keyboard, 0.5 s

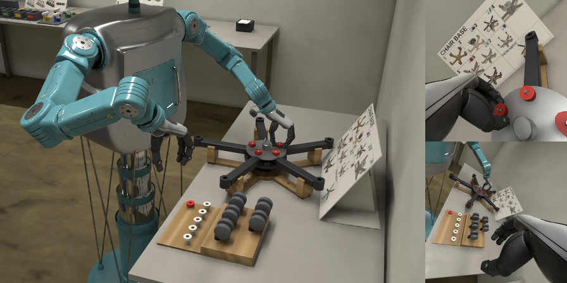R -88 572 1002, 0 100 0, 77 0 63, 46, tips 15 16 125, 23 77 125, 6 77 126. L 274 832 1616, 0 100 0, -98 0 19, 23, tips 15 -23 125, 24 -61 126, 6 -61 126. Base. Camera 941, 1 46 89, 100 -2 0

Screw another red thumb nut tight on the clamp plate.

L> a1 f2 s2 e36 j1 x21 thumb 3 -31 -10 index -3 18 -6 middle -1 12 -6
